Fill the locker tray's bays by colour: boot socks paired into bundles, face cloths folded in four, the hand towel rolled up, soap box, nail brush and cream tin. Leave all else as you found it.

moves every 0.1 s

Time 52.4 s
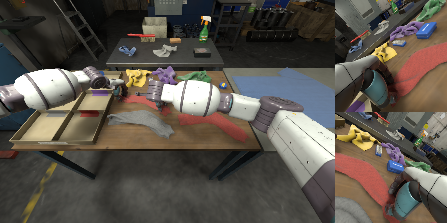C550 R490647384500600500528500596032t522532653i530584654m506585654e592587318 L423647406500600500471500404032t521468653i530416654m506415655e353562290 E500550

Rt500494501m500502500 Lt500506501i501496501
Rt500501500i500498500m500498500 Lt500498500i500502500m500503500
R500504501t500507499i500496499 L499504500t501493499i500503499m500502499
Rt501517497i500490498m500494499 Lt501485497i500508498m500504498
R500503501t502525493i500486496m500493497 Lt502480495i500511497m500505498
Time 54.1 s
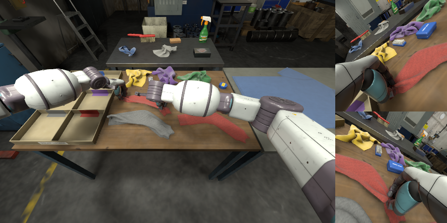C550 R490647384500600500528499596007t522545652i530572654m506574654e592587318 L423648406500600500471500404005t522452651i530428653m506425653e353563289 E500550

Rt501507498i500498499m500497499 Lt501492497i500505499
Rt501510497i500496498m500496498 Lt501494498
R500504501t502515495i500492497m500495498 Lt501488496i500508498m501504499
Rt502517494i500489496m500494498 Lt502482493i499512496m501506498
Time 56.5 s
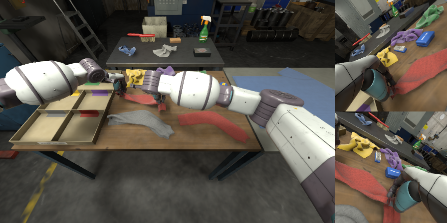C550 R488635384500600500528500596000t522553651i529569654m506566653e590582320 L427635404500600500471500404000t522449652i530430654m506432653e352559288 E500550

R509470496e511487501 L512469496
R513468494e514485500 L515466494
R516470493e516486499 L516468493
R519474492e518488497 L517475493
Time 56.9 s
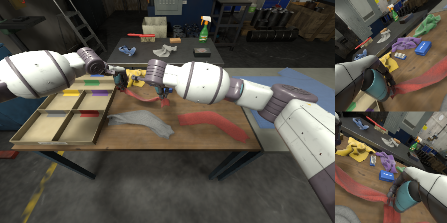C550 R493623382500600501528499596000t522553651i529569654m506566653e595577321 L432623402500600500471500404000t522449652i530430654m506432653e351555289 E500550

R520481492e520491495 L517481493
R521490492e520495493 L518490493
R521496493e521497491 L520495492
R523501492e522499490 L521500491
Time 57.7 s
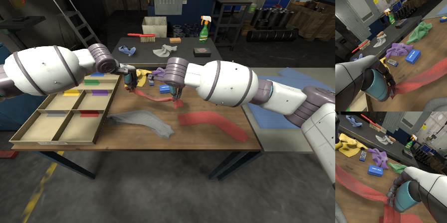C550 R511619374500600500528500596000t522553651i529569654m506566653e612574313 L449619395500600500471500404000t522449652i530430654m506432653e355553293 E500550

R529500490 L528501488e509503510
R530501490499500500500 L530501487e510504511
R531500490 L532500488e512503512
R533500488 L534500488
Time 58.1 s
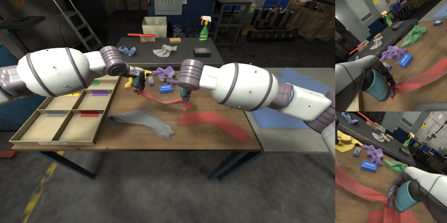C550 R523619370500600500528500596000t522553651i529569654m506566653e623573306 L462619390500600500472500404000t522449652i530430654m506432653e359555298 E500550

R535500486 L535501488
R536500485 L538501488
R537498485e533491472 L539501488e520504519
R539500485e533489470 L539502488e521503519
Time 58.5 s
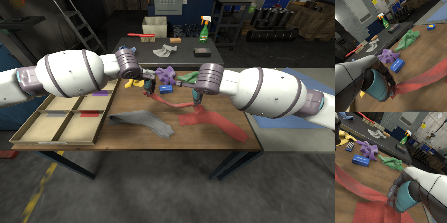C550 R538618364500600500528500596000t522553651i529569654m506566653e636570295 L477619385500600499472499404000t522449652i530430654m506432653e366557304 E500550

R539500486e532489468 L539501487e522503519
R541500486e531489464 L541500487e525504519
R542500485e532488461 L542500486
R545500485e532485458 L545500484500501501500
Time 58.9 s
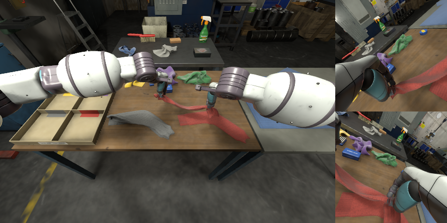C550 R555619358500600500528500596000t522553651i529569654m506566653e649566280 L493619379500600500471500404000t522449652i530430654m506432653e376558312 E500550

R546500485e530484456 L548500483
R547499485e529482454 L550499484
R547500483e527481453 L550500485
R549501482e525479450 L550502485
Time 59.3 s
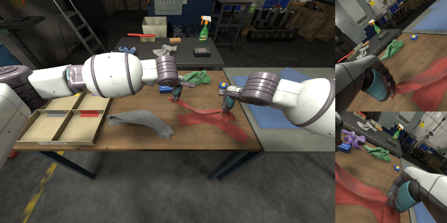C550 R574618351500600500528500596000t522553651i529569654m506566653e660558262 L513619373499600499471499404000t522449652i530430654m506432653e390560320 E500550

R549500484500501501500 L548499486
R542500487 L541498488
R532501490 L531499490
R517500495 L517499495e515499506
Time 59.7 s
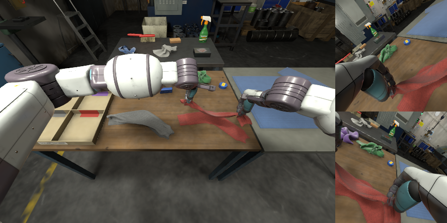C550 R589619347499600500529500596000t522553651i529569654m506566653e667551245 L529618368499600499471499404000t522449652i530430654m506432653e405563327 E500550

R506499499
hold
hold
hold
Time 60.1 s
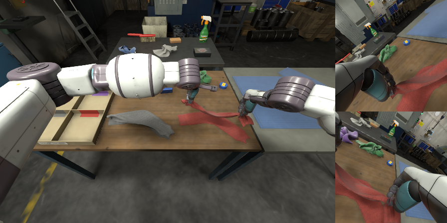C550 R590618346499600500529501596000t522553651i529569654m506566653e668550243 L529618368499600499471499404000t522449652i530430654m506432653e407562327 E500550

hold
hold
hold
hold
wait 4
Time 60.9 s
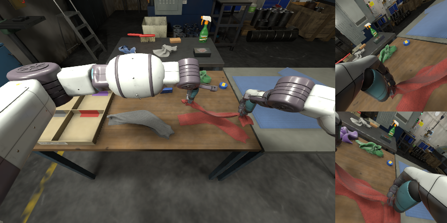C550 R590618347499600500529501596000t522553651i529569654m506566653e668550243 L529618368499600499471499404000t522449652i530430654m506432653e406562327 E500550

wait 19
R500503501 L500504501
R501507503 L500508502
R501513504 L500513502
R501517505 L500515503
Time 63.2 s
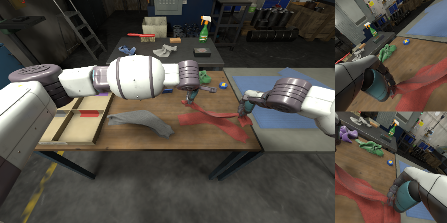C550 R590621348499600500529501596000t522553651i529569654m506566653e667551244 L529621369499600499471499404000t522449652i530430654m506432653e406563327 E500550

R501518504 L500518502
R502517504 L499517502
R502515502 L499517500500500499500e499507498
R502516500 L498516499
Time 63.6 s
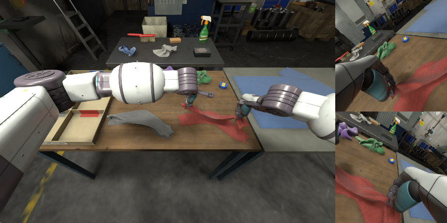C550 R591628349499600499529501596000t522553651i529569654m506566653e667554245 L529628369499600499471499404000t522449652i530430654m506432653e406567326 E500550

R503515499 L498515498
R503514497 L499514497
R502514494 L499513495
R502514491 L498513493
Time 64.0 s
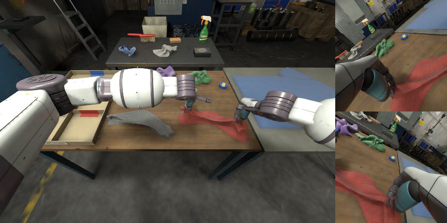C550 R592634348499600499529501596000t522553651i529569654m506566653e667555244 L528634368500600499471499404000t522449652i530430654m506432653e406570325 E500550

R502513490 L497513491
R502513489 L497514491
R502513489 L497515491e498505497
R502513490 L498515491
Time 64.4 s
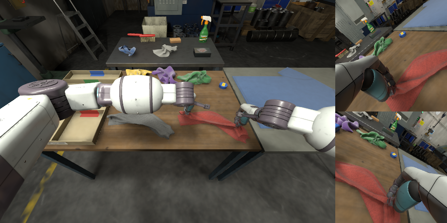C550 R592639344499600500529500596000t522553651i529569654m506566653e667555241 L527639364500600499471499404000t522449652i530430654m506432653e405574323 E500550

R502513490 L499514492
R502514490 L499513492
R501511492 L498510493
R501508494 L498507494
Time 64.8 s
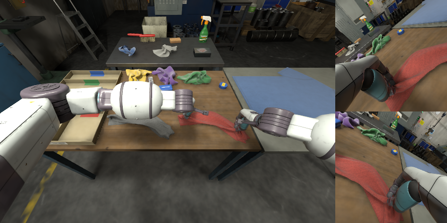C550 R593645340499600500529501596000t522553651i529569654m506566653e668555239 L527645361500600499471499404000t522449652i530430654m506432653e404577322 E500550

R501504497
hold
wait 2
R500501500t502514495i500488496m500497499 Lt501485494i499512496m500503499
Rt501500500i500497499m500503501 L500501500t500498499i500503499m500498500
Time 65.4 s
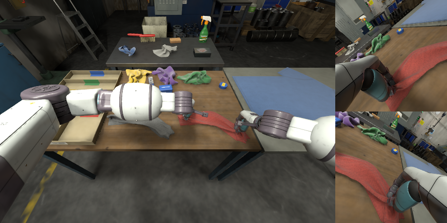C550 R593646339499600500529501596000t522553651i530570654m506566653e668555239 L526645361500600499471499404000t522450652i530430654m506432653e404577322 E500550

R500501499t500490502i500503500m500507501 Lt499507501i500497500m500495501
Rt500489502i500504500m500508501 Lt499509502i500496501m500495502
Rt499489502i500506501m500505501 Lt499509502i500495501m500496501
Rt499492501i500502501 Lt500505501
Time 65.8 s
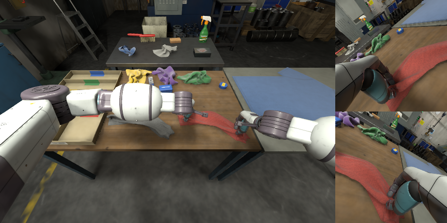C550 R593646339499600500529501596012t521542653i530574654m506574655e668555239 L526646361500600499471499404012t521459654i530426655m506426655e404577322 E500550

Rt500491500i500504500m500503500 Lt500505500i500495500m500495500
R499501500t500494500i500505500m500505500 L501500500t500504500i500495500m500495500
Rt500498500
Rt500501500
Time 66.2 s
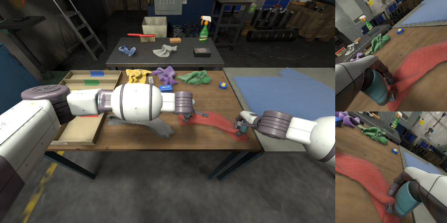C550 R593646339499600500529501596022t521536653i530579655m506579655e668556239 L527646361500600499471499404022t521463654i530421655m506421654e404577322 E500550

hold
Rt500499500i500501500m500501500
Rt500496500i500505500m500505500 Lt500504500i500496500m500496500
Rt500495500i500506500m500506500 Lt500506500i500495500m500494500
R500500499i500504500m500504500
hold
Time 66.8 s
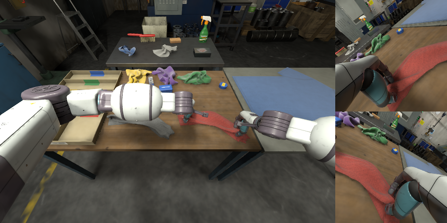C550 R593646339499600500529501596032t521532653i530584655m506584655e668555239 L527646361500600499471499404031t521468654i530416655m506416654e404577322 E500550

hold
Rt500499500i500501500m500501500
Rt500496500i500504500m500504500 L500501501t501504500i500496500m500497500
Rt500494500i500506500m500506500 L501501501t501506500i500494500m500495500
hold
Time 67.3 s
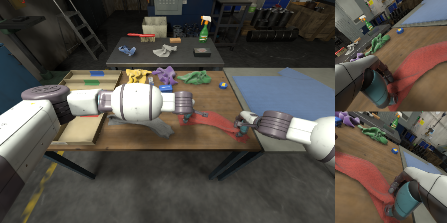C550 R593646339499600500529501596039t521528653i530588655m506588655e668555239 L527646361500600499471499404039t521472654i530413655m506412654e404578322 E500550

Rm500502500
Lm500499500
hold
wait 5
R500495499 L500495500
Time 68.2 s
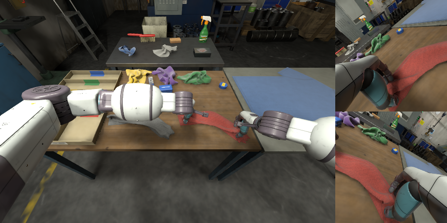C550 R593646338499600500529501596044t521526653i530590655m506590655e668555239 L527646361500600499471499404044t522475654i530410655m506410655e404578322 E500550

R500489499 L500488500
R501481499 L500481501e500488504
R501478499 L500477501e500485505
R501481500500498500500 L500477501
